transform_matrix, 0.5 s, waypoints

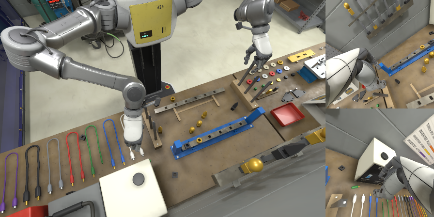R 661 -274 1076, -1 -9 -100, 91 -41 2, 27, tips 14 21 134, 17 81 135, 7 47 81, -11 43 71. L 541 333 1148, 0 0 -100, -100 0 0, 24, tips 14 -22 134, 16 -79 135, 7 -47 80, -11 -44 71. Base. Camera 881 -251 1727, -44 18 -88, 38 93 0
right matrix: 0.409 0.913 -0.013 0.661 0.909 -0.408 -0.085 -0.274 -0.083 0.023 -0.996 1.076; gripper: 0.027; thumb: 0.014 0.021 0.134; index: 0.017 0.081 0.135; middle: 0.007 0.047 0.081; ring: -0.011 0.043 0.071
left matrix: -0.002 -1.000 0.001 0.541 -1.000 0.002 -0.003 0.333 0.003 -0.001 -1.000 1.148; gripper: 0.024; thumb: 0.014 -0.022 0.134; index: 0.016 -0.079 0.135; middle: 0.007 -0.047 0.080; ring: -0.011 -0.044 0.071
base: 0.000 0.000 0.000

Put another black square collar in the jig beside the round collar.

right matrix: 0.562 0.827 -0.016 0.570 0.826 -0.562 -0.039 -0.411 -0.041 0.009 -0.999 0.966; gripper: 0.026
left matrix: -0.002 -1.000 0.001 0.541 -1.000 0.002 -0.002 0.333 0.002 -0.001 -1.000 1.148
